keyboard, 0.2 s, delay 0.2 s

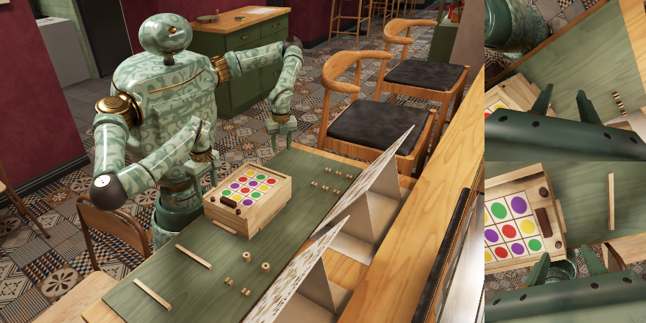R -159 654 853, 1 100 0, -62 0 -79, 60. L 106 680 1126, 0 100 0, 99 0 12, 46. Base. Camera 813, -4 55 84, 100 7 0

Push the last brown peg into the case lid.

R> a20 r12 s15
